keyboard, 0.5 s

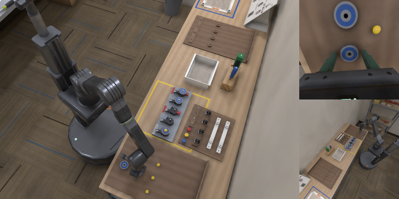R -59 1377 336, 0 100 0, 40 0 92, 67. Base. Camera 2189, 0 86 50, 100 0 0

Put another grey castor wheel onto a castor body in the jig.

> a1 f9 x32
